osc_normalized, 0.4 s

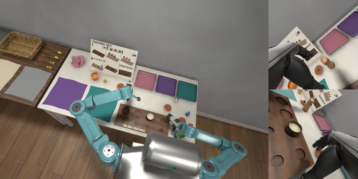R 363 -150 938, 1 0 -100, 86 52 1, 93, tips 15 -7 124, 21 101 125, 4 100 125. L 491 209 1082, 0 0 -100, -100 0 0, 96, tips 15 12 123, 21 -106 124, 4 -106 125. Base. Camera 14 185 2051, 46 -1 -89, 17 -98 10

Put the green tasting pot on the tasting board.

[-0.170, -0.497, -0.002, 0.004, -0.003, 0.177, -0.96, -0.001, -0.007, 0.000, 0.000, 0.007, 0.000, 0.000, 0.007, 0.000, 0.000, 0.000, 0.000, 0.000, 0.000, 0.000, -1.00, 0.000, 0.000, 0.000, 0.000, 0.000, 0.000, 0.000, 0.000, 0.000, 0.000, 0.000, 0.000]
